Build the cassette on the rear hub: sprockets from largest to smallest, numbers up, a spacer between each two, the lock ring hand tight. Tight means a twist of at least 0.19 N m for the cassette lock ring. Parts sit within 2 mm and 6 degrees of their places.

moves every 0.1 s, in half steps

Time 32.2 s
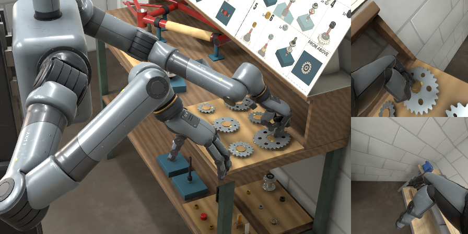C534 R512695505500600498596499471096t517487622i529606623m506607625r482607621e424689465 L578762626500600498400500493000t524456581i523456623m506456575r487460567e473706665

L509508500
hold
L506508501i501483505
L506508501
Li502481505
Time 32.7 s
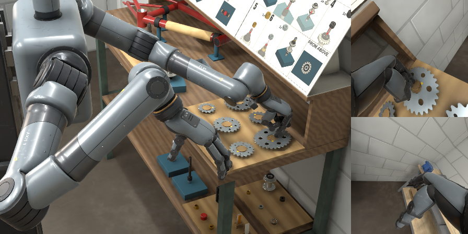C534 R512695505500600498596499471096t517487622i529606623m506607625r482607621e424689465 L578762626500600498400500493000t524456580i523456623m506456575r487460567e473705664

Li502480505
hold
Li502479505
R506502501 L506508501
L504508500i502479505
L502506501i502479505
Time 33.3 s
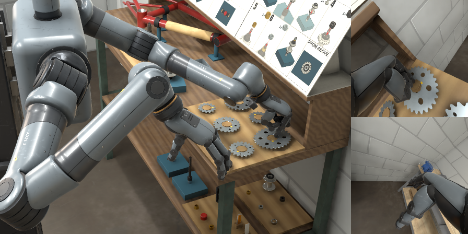C534 R512695505500600498596499471096t517487622i529606623m506607625r482607621e424689465 L578762626500600498400500493000t524456580i523455623m506456575r487460567e473706664

Li502479505
L504506500
L504506500
hold
Li502481504
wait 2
L506504501
L506502501
L506498501
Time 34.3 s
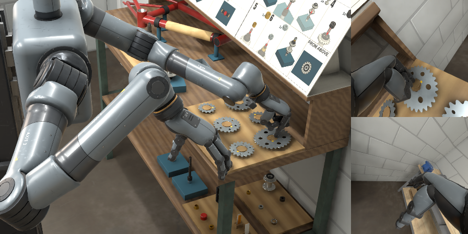C534 R512695505500600498596499471096t517487622i529606623m506607625r482607621e424689465 L577761626499600498400499493000t524456580i524452624m506456575r487460567e473706665

L507492499i502482504
L509492500i501490502
L510494498i499506499
L512496499i499510498
L514496498i499510497
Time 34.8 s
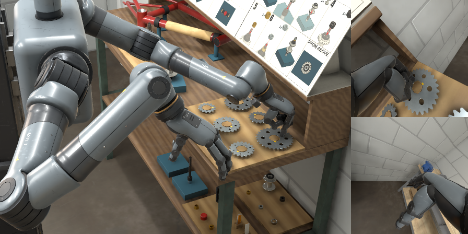C534 R512695505500600498596500471096t517487622i529606623m506607625r482607621e424689465 L580760626500600498400500493000t524456580i524446626m506456575r487460567e474705664

L516498499i499507498
L516500499
L515500501
L513498500
L508500497
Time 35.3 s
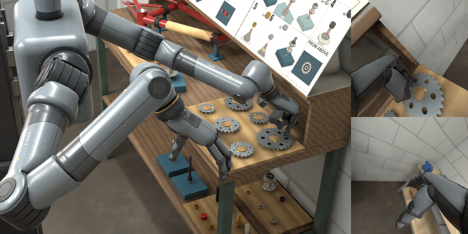C534 R512695505500600498596500471096t517487622i529606623m506607625r482607621e424689465 L584760626500600498400499493000t524456580i524452624m506456575r487460567e477702660

L505500498
hold
L502502501
L500504500
L500504500
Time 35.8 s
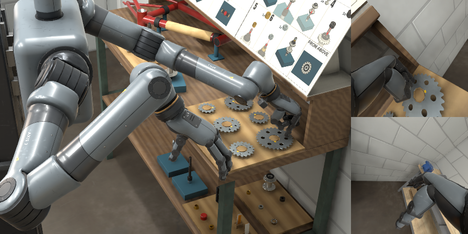C534 R512695505500600498596500471096t517487622i529606623m506607625r482607621e424689465 L585760625500600498400500493000t524456580i524452624m506456575r487460567e478702659

L500506500
L500508500
L499506502
L499506502
hold
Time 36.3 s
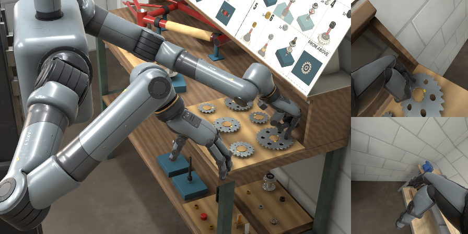C534 R512695505500600498596500471096t517487622i529606623m506607625r482607621e424689465 L585762626500600498400500493000t524456580i524452624m506456575r487460567e478702658

L498504499
hold
Li500502499
hold
L500500500
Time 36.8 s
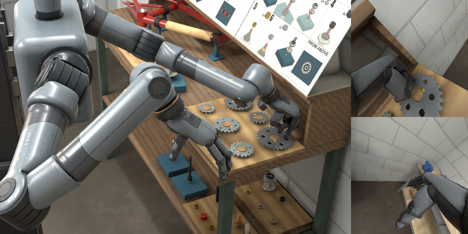C534 R512695505500600498596500471096t517487622i529606623m506607625r482607621e424689465 L585762626500600498400500493000t524456580i523454623m506456575r487460567e477703658

Li500502499
Li500501500
hold
Li500501500
L500498500i500499500
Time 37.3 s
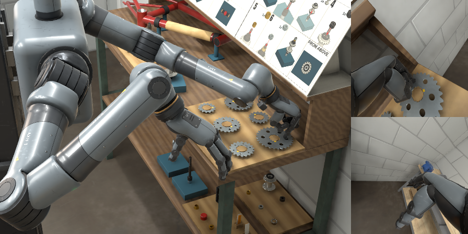C534 R512695505500600498596500471096t517487622i529606623m506607625r482607621e424689465 L585762625500600498400500493000t524456580i523454623m506456575r487460567e477703658

L500494500
L496488498
L490482498i500499500e495498520
L481484498501496498500
L475488497502494496500
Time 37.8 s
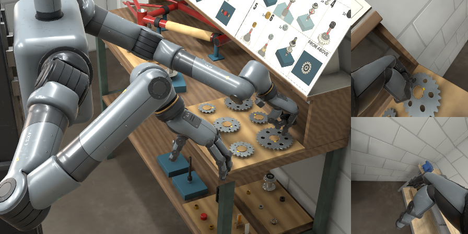C534 R512696505500600498596500471096t517487622i529606623m506607625r482607621e424689465 L582758625501600499400501491000t524457581i523453624m506456575r487460567e476703661

L475494497499494497500
L478496496499496497500
L481500498501496498500
L486500496501496498500
L492500498
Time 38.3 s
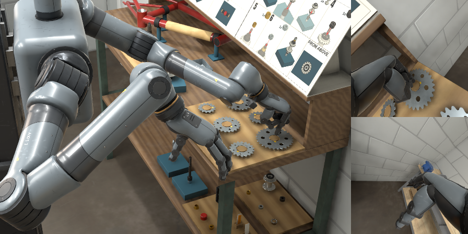C534 R512695505500600498596500471096t517487622i529606623m506607625r482607621e425689465 L577758624503600499401503487000t524457581i523453624m506456575r487460567e472706666

hold
hold
hold
Lt500499505i501492503m500499502
Lt498507525i503466505m500496514r500499508
Lt495531540i506440497m500467536r499485534
